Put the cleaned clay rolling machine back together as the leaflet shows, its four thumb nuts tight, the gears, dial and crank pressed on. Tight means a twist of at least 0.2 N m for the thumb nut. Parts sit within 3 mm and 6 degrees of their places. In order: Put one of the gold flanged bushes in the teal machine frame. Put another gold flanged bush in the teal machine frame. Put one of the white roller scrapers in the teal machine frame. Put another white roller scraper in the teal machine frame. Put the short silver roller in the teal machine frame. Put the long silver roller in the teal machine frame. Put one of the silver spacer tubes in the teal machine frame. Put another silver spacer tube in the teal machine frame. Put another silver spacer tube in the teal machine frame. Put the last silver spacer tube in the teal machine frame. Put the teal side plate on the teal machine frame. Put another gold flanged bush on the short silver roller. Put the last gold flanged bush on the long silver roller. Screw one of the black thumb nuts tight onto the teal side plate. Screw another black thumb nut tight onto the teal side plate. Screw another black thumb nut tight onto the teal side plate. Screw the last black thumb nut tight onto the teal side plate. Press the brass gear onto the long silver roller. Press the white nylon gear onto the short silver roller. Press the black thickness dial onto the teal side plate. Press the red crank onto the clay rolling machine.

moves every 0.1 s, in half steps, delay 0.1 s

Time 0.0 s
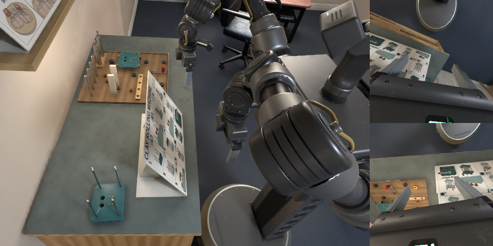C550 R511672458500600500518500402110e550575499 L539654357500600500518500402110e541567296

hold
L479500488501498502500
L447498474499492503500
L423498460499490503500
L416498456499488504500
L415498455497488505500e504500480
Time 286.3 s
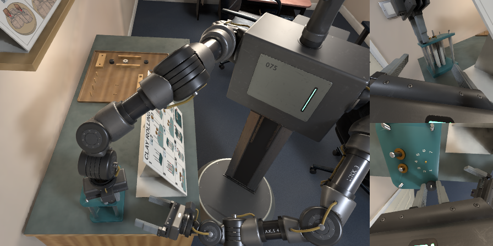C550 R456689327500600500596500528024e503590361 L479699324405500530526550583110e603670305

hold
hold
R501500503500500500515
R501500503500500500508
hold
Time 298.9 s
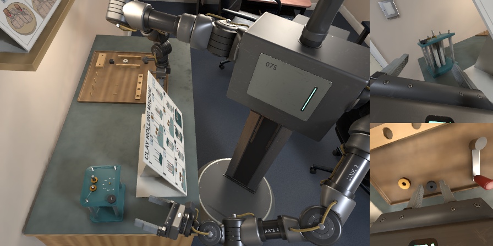C550 R484727501500600500501500600046e450614473 L479699324405500530526550583110e603670305

hold
hold
hold
hold
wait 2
R502496501
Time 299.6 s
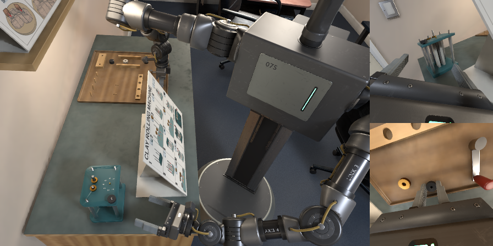C550 R484727501500600500502500600024e450614473 L479699324405500530526550583110e603670305

R500488500
R500478500500494500500
R500468500500488500500
R501454498500476500500
R499446497499466502500
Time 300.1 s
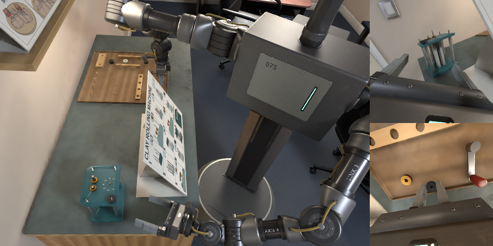C550 R484722502500600500496500600024e450613470 L479699324405500530526550583110e603670305

R494442493499460502500
R490444489500460500500
R480450480500460500500
R473458473500460500500
R464466467500460500500
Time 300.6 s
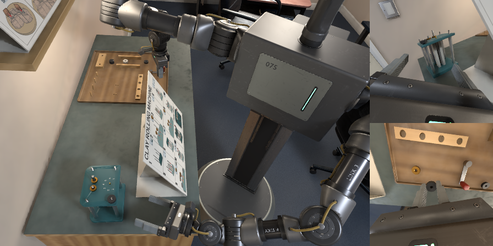C550 R481708499500600500462500592024e448608460 L479699324405500530526550583110e603670305

R461474465500460500500
R460478463500460500500
R460478463500460500500
R460478463500460500500e505472443
R459478464500460500500
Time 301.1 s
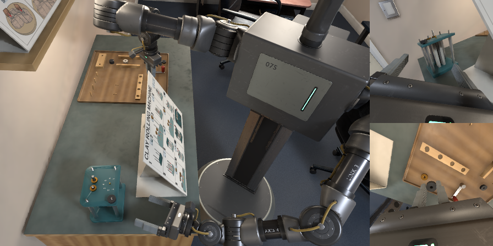C550 R471701489500600500431500573024e447602444 L479699324405500530526550583110e603670305

R459478464500462500500
R461478463500460500500
R461478463500460500500
R460478463500460500500
R460478461500460500500
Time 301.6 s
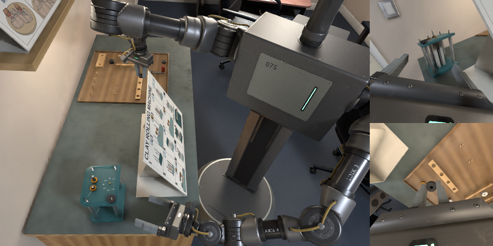C550 R461695480500600500410500544024e449596429 L479699324405500530526550583110e603670305

R460480461499460502500
R463480460499460502500
R465482456498462499500
R468482453500462500500
R470484450500460500500
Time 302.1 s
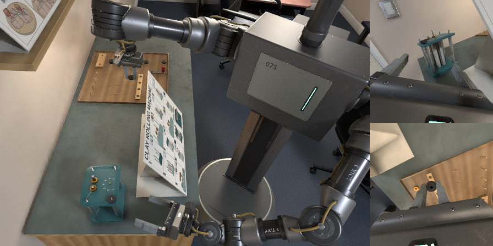C550 R451690469500600500401500510024e453592417 L479699324405500530526550583110e603670305

R474484449500460500500
R478486446500460500500
R480488445500460500500
R483490444500460500500
R487490444500460500500
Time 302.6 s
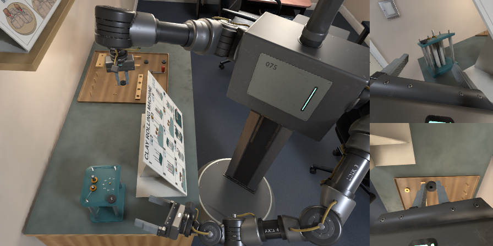C550 R445687455500600500403500474024e459590404 L479699324405500530526550583110e603670305

R492492444500460500500
R493492442500460500500
R493492440500460500500
R495492441498460499500
R497494442498462499500e531492464
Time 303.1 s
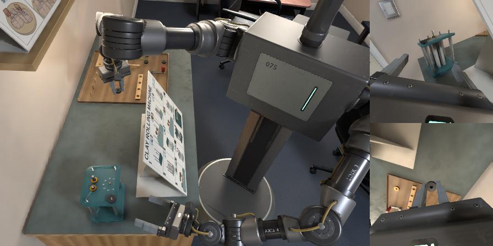C550 R442685440500600500419500441024e466590392 L479699324405500530526550583110e603670305

R497496442500462500500
R496494439499460502500
R495494441499460502500
R495494441500460500500
R495496441500460500500
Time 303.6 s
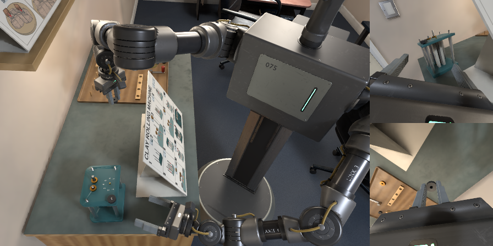C550 R441683425499600500444499417024e475589382 L479699324405500530526550583110e603670305

R497494442500460500500
R498494440500460500500
R498494440500460500500
R495496441500460500500
R497496442500460500500e527496479
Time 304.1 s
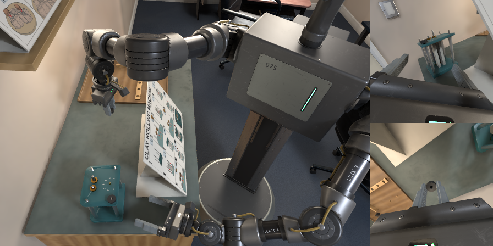C550 R441682410500600500477500403024e483590373 L479699324405500530526550583110e603670305

R497496442500460500500
R496494439499460502500
R495494441500460500500
R496496439498460499500
R495498441498462499500
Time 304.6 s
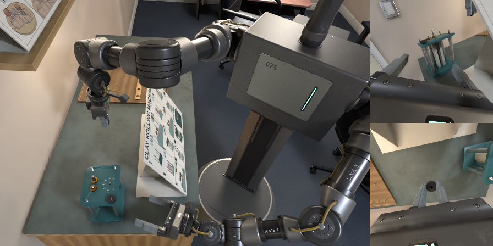C550 R440681394500600500513500401024e490590368 L479699324405500530526550583110e603670305

R495498441500460500500e517492492
R495498443500460500500e514484498
R495496441499460502500
R495498441499462502500
R494498440499460502500
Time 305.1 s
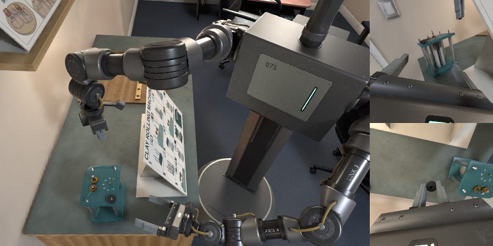C550 R438681379500600500547500412024e494589366 L479699324405500531526550583110e603670305

R493500442500460500500
R493500442500460500500
R494500440500460500500
R494500440498462499500e496506500
R493500440498472499500
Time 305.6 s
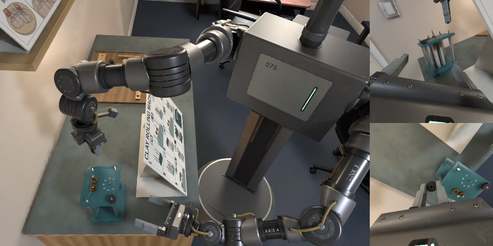C550 R437681364500600500575500434024e496593364 L479699324405500530526550583110e603670305

R491502446499482502500
R494512458
R496520474
R499520488498500499500
R499514497
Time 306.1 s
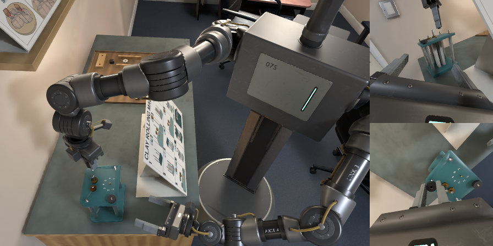C550 R435683353499600500582500443024e494595364 L479699324405500530526550583110e603670305

R499508502
hold
hold
hold
R503500499
hold
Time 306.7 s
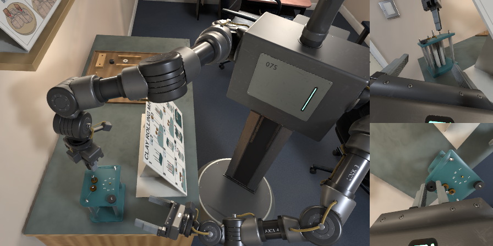C550 R435685353500600499582500443024e493597364 L479699324405500530526550583110e603670305

R502502501
R500504500
R500508500
R500508500
R500508500
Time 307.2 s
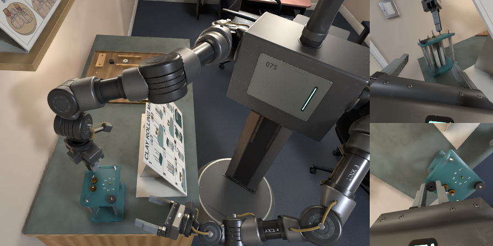C550 R435686353500600499582500443024e493597364 L479699324405500530526550583110e603670305

R500508500
R502508501
R502506501
R500504500
R500504500
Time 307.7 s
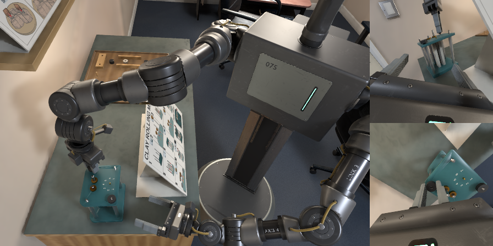C550 R435688353500600499582500443024e493599363 L479699324405500530526550583110e603670305

hold
hold
R500500500500514500500
R500502500500534500500
R500502500500566500500e497482507
